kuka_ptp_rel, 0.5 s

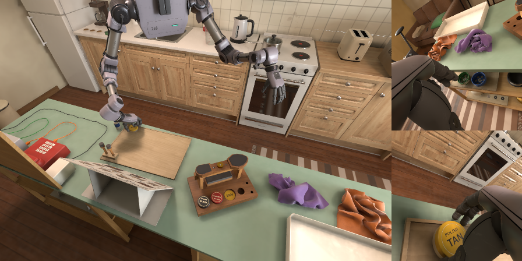R joints -8 27 94 63 -97 -107, 283 -343 30, 0 0 -100, -34 94 0, 62, tips 15 8 124, 24 86 126, 5 85 125, -11 40 66, -27 37 59. L joints 24 25 91 25 -78 0, 592 425 256, 0 0 -100, -100 0 0, 96, tips 15 12 123, 26 -105 124, 5 -106 125, -16 -106 122, -40 -102 103. Torso joints 757. Base. Camera 1244 -289 892, -64 26 -72, 38 92 -1

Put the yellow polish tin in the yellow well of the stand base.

R: GRIP(51.4)
R: SET_thumb({thumb_x 0.0, thumb_y -0.5, thumb_z 0.0})
R: SET_index({index_x -0.6, index_y -7.1, index_z 0.0})
R: SET_middle({middle_x 0.0, middle_y -7.7, middle_z 0.1})
